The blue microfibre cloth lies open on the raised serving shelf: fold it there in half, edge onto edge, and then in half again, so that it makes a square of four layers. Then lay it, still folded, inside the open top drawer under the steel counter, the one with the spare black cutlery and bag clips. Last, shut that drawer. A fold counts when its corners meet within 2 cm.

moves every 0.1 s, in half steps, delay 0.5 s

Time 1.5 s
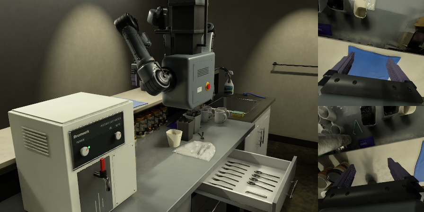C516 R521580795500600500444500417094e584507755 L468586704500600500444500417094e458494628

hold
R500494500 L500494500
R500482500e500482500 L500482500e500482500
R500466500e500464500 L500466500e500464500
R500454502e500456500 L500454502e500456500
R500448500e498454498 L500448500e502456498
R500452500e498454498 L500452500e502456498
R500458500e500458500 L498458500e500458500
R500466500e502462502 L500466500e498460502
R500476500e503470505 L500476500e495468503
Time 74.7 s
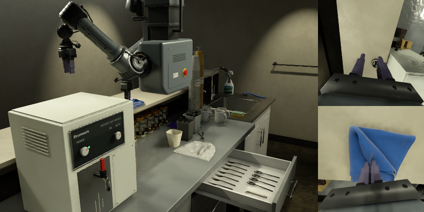C516 R445619719500600500534500594007e489513767 L375556646500600500579500439036e407484578

R498474514500478500500
R497470520500470500500
R497474522500466500500
R499482522500464500500e516480498
R496488524502462500500
R496492526500462500500
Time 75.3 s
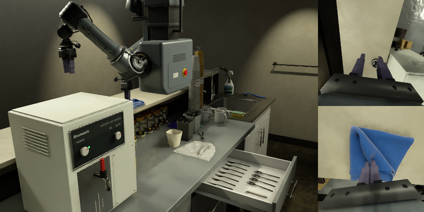C516 R445617720500600500529500596005e490513767 L375556646500600500579500439036e407484578

R496496526500464500500
R498500526500464500500
R498504524500464500500
R498508526500464500500
R496510528500464500500
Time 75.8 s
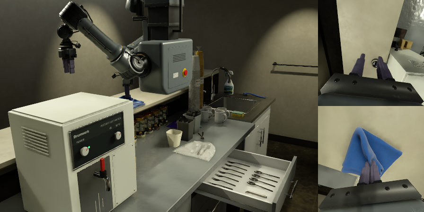C516 R444612727500600500492500600005e496507768 L375556646500600500579500439036e407484578

R496514528500464500500
R498516526502464500500
R498516524502466500500e506520513
R499512520500472500500
R500506512500484500500
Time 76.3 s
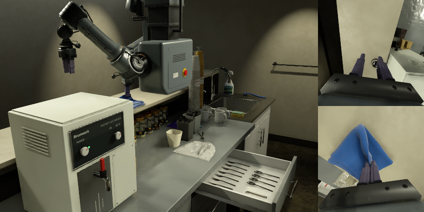C516 R444613733500600500462500592005e498507769 L375556646500600500579500439036e407484578

R499502504
hold
hold
R500500500500500500540
R500500500500500500540
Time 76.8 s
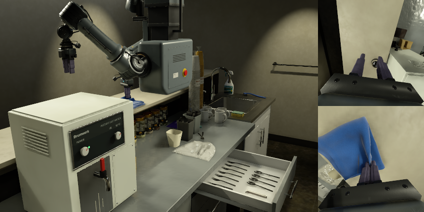C516 R443616740500600500436500577005e500511772 L375556646500600500579500439036e407484579

R500500500500500500540
R500500500500500500540
R500500500500500500535
hold
hold
hold
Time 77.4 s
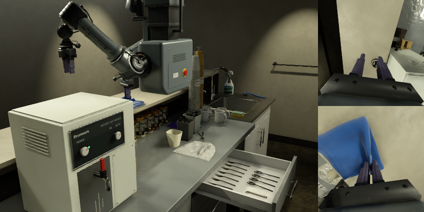C516 R443616740500600500436500577020e499511772 L375556646500600500579500439036e407484579

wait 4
R500496500
R498482500
R496466501500502500500
R494454497502508500500
R491452491504518501500
R489466482506526499500
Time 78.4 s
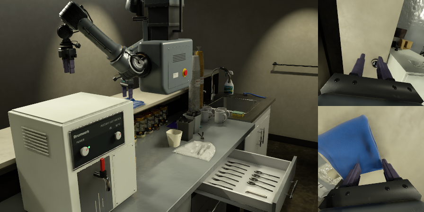C516 R443616740500600500436500577062e499511772 L375556646500600500579500439036e407484579

R489484476508532499500
R490494474508534499500
R492498474508534499500
R492498474508534499500
R490498472508534501500
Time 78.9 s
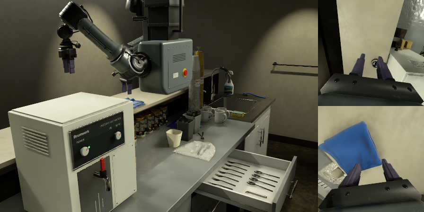C516 R442607739499600502441498581062e501506770 L375556646500600500579500439036e407484579

R490498474508534501500
R492498474508534499500e464492468
R492498472508534499500e466482460
R492498474508536499500e468478457
R492498474508536499500e469486461
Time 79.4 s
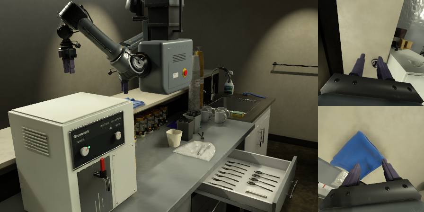C516 R439605732502600509470492595062e492504764 L375556646500600500579500439036e407484579

R492498472508534499500e469496465
R492500472508534499500e471492463
R492498472508534501500e474486458
R492498472508534501500e474492460
R492498472508534499500e473500466
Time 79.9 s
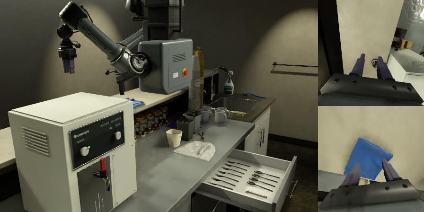C516 R437604725506599516503484599062e483501755 L375556646500600500579500439036e407484579

R492498474508534499500e475498462
R492498474508532499500e480490457
R493498477506528499500e483496465
R495498479506524501500e485502476
R496500485504520501500e489500480
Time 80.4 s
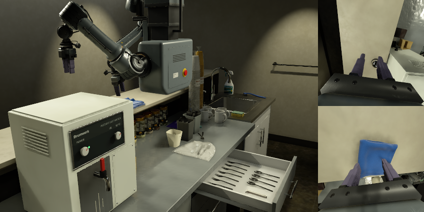C516 R435604717512597520535477591062e475499744 L375556646500600500579500439036e407484579

R498500490504514499500e493496481
R497498495502508500500e496498489
hold
R500500500
hold
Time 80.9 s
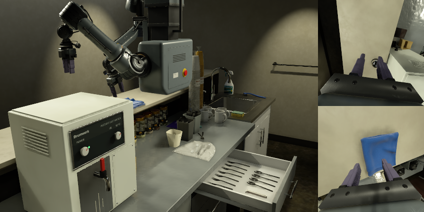C516 R433603710519596523559471575062e470498735 L375556646500600500579500439036e407484579

R500504498
R502518500
R504536503
R505556505
R505566505
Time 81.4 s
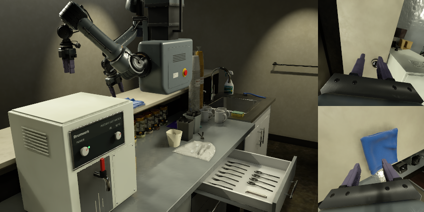C516 R432603709520595523564469570062e469498733 L375556646500600500579500439036e407484579

R505560505500498500500
R503548505
R503536505500500500500
R504526503
R502514502
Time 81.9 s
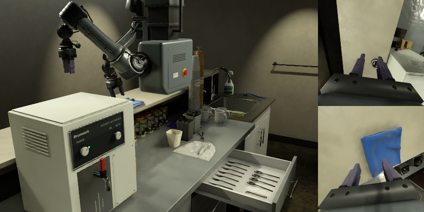C516 R433611709521595523564469570062e466503734 L375556646500600500579500439036e407484578

R500506500
hold
hold
R500504500500500498492
hold
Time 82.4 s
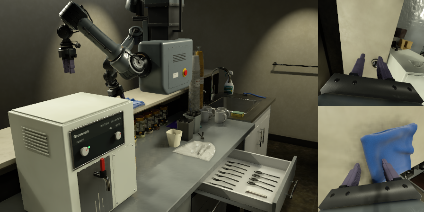C516 R434623710521595523563469571062e462511735 L375556646500600500579500439036e407484578

hold
R500504500502500500500
R502502500502500500492
R500502500500500500500
R500500500500500500492
hold
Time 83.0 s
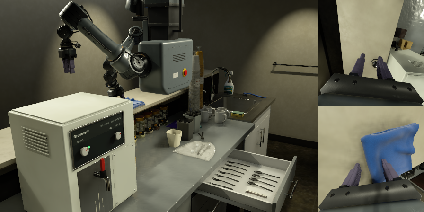C516 R434623710521595522563469571061e462511735 L375556646500600500579500439036e407484578

R500500500500500500492
hold
R500502500500500500492
R500504498
R500508498500500500492
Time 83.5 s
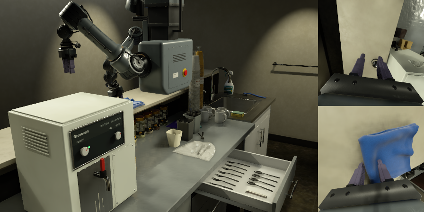C516 R434624711521595523563469571037e462511735 L375556646500600500579500439036e407484578

R500510500
R500510500498500500493
hold
R500508498500500502494
R500506498
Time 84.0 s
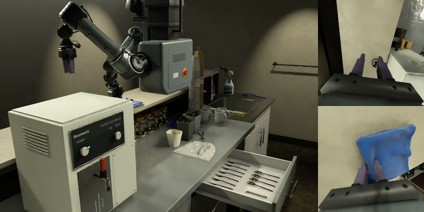C516 R434624711521595523563469571022e462511734 L375556646500600500579500439036e407484578

hold
hold
R504488503498500500495
R507474505
R511456510
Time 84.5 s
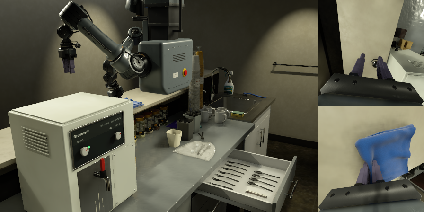C516 R434624711521595523564468570013e462512734 L375556646500600500579500439036e407484578

R512436516
R511422520498498502495
R511416524493496503500
R506416527489494506500e567444538
R503418531486494510500e576448544
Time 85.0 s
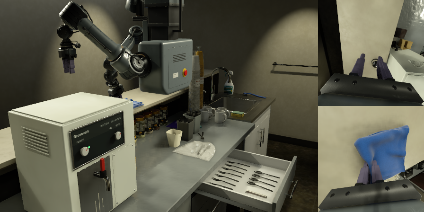C516 R435620711521595523563469571011e463510735 L375556646500600500579500439036e407484578

R499418532482492513500e585458551
R497422534480488515500
R495432532481488515500
R496442526482492513500
R497456520486494510500
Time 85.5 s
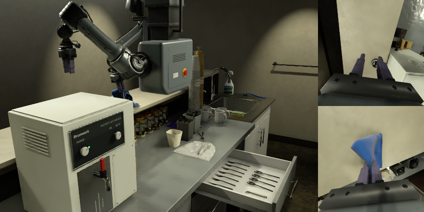C516 R437598718516597518562476574011e477496743 L375556646500600500579500439036e407484578

R498470514491496507500
R499486506
hold
hold
hold
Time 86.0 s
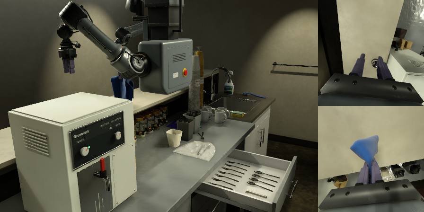C516 R437579726502600502557497582011e499489756 L375556646500600500579500439036e407484578

hold
hold
hold
hold
hold
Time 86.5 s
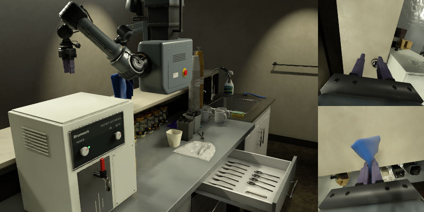C516 R437577727500600499556500583011e503488758 L375556646500600500579500439036e407484578

R498500500498498502500
hold
R500498500500500500500
hold
R500500500
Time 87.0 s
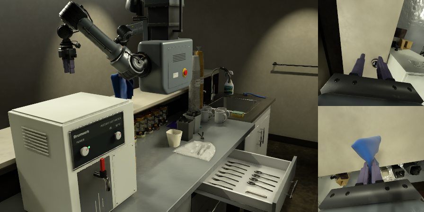C516 R437577727500600499556500583011e503488758 L375556646500600500579500439036e407484578

hold
hold
hold
hold
hold
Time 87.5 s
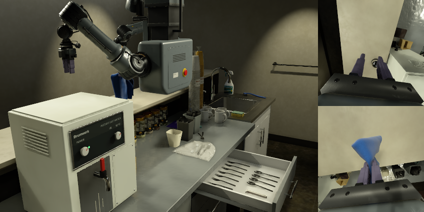C516 R436577727500600499556501583011e503488758 L375556646500600500579500439036e407484578

hold
hold
hold
hold
hold
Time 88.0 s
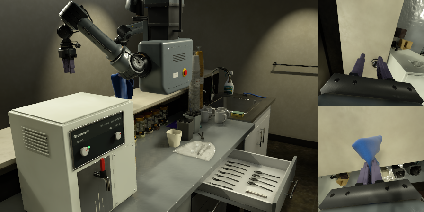C516 R437577727500600499556501583011e503488759 L375556646500600500579500439036e407484578

hold
hold
hold
hold
hold
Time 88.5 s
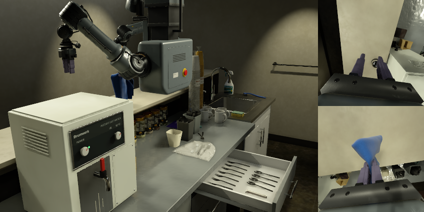C516 R437577727500600499556501583011e503488759 L375556646500600500579500439036e407484578

hold
hold
hold
hold
hold
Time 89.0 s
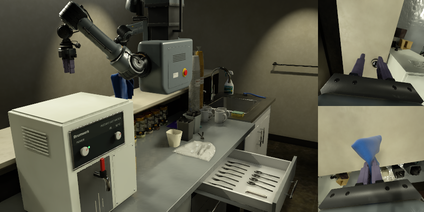C516 R436577727500600499556501583011e503488759 L375556646500600500579500439036e407484578

hold
hold
hold
hold
hold
hold
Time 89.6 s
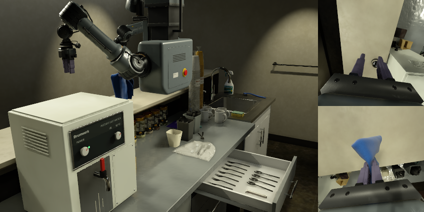C516 R436577727500600499556501583011e503488759 L375556646500600500579500439036e407484578

hold
hold
hold
hold
hold
hold
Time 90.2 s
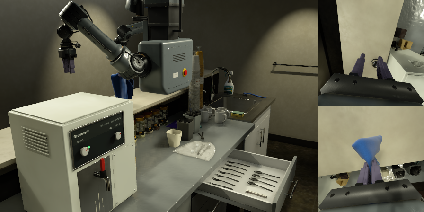C516 R436577727500600499556501583011e503488759 L375556646500600500579500439036e407484578

hold
B498500500
B493500500
B486499500
B479499500
B473499500
B467499500
B462499500
B457499500
B452498500
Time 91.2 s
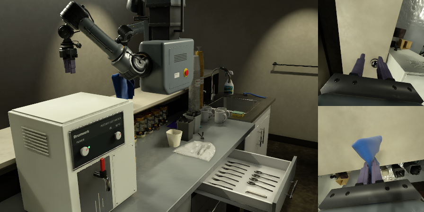C516 R440577725500600499556501583011e508488756 L379556644500600500579500439036e412484576

B448498500
B443498500
B440498500
B436498500
B434498500
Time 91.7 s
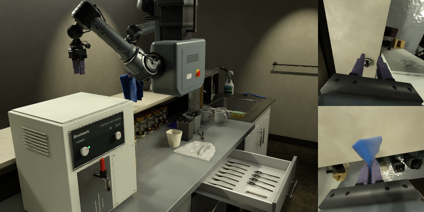C516 R455577716500600499556501583011e522488747 L394556635500600500579500439036e426484567

B432498500
B430498500
B429497499
B428497499
B428498500
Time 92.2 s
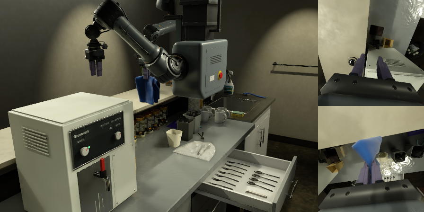C516 R482577698500600499556501583011e549488730 L421556618500600500579500439036e453484550

B429498500
B430498500
B432497500
B434497500
B437498500
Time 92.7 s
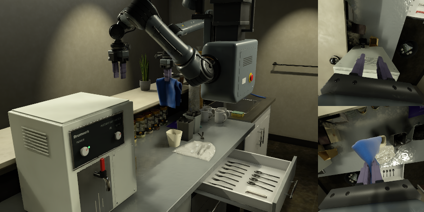C516 R516577678500600499556501583011e582488709 L454556597500600500579500439036e486484529

B440498500
B443498500
B447498500
B452499500
B458499500
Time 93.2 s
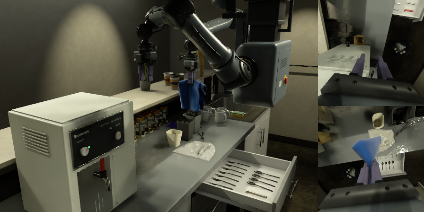C516 R548577657500600499556501583011e615488689 L487556576500600500579500439036e518484509

B463499500
B468499500
B474499500
B480499500
B486499500
